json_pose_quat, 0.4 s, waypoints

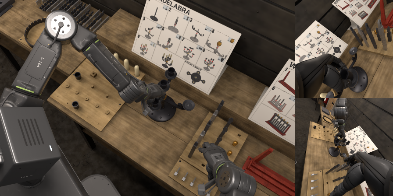R 471 -226 324, 0 0 -100, 44 90 0, 81, tips 13 -10 103, 18 89 104, 3 89 105, -11 90 102, -24 88 86. L 513 86 203, -1 0 -100, -100 2 1, 22, tips 13 -21 104, 20 -56 105, 5 -56 104, -8 -33 52, -17 -33 46. Base. Camera 188 -290 1190, 28 37 -89, 80 -59 1
{"right": {"position": [0.471, -0.226, 0.324], "rotation": [0.001, -0.226, -0.974, -0.001], "gripper": 0.081, "thumb": [0.013, -0.010, 0.103], "index": [0.018, 0.089, 0.104], "middle": [0.003, 0.089, 0.105], "ring": [-0.011, 0.090, 0.102], "little": [-0.024, 0.088, 0.086]}, "left": {"position": [0.513, 0.086, 0.203], "rotation": [0.003, 0.701, -0.713, -0.005], "gripper": 0.022, "thumb": [0.013, -0.021, 0.104], "index": [0.020, -0.056, 0.105], "middle": [0.005, -0.056, 0.104], "ring": [-0.008, -0.033, 0.052], "little": [-0.017, -0.033, 0.046]}, "base": [0.000, 0.000, 0.000]}

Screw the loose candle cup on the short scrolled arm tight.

{"left": {"position": [0.513, 0.088, 0.202], "rotation": [-0.002, 0.320, -0.947, -0.002], "gripper": 0.007, "thumb": [0.014, -0.048, 0.094], "index": [0.019, -0.044, 0.101], "middle": [0.005, -0.043, 0.098], "ring": [-0.008, -0.033, 0.049], "little": [-0.017, -0.033, 0.044]}, "base": [0.000, 0.000, 0.001]}
